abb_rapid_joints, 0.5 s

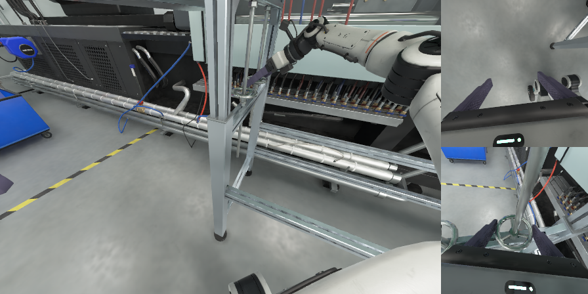R joints -66 140 57 36 -34 58 -46, 741 -390 802, 65 36 -67, 50 -87 1, 95. L joints -29 124 46 98 -59 96 -148, 416 348 789, 0 0 -100, 0 -100 0, 128. Torso joints 23. Camera 150 -28 1001, 72 -25 -65, -33 -94 0
T_ROB_R: MoveAbsJ [-65.9,140.3,57.4,36.1,-34.2,58.2,-45.6], vmax, fine, tool0;
T_ROB_R: g_MoveTo 95.4;
T_ROB_L: MoveAbsJ [-29.2,124.4,46.2,98.0,-58.9,96.3,-148.5], vmax, fine, tool0;
T_ROB_L: g_MoveTo 128.0;
Set_torso [22.8];

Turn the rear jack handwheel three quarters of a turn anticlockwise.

T_ROB_R: MoveAbsJ [-66.7,144.6,49.4,27.4,-21.3,63.5,-54.1], vmax, fine, tool0;
T_ROB_R: g_MoveTo 128.0;
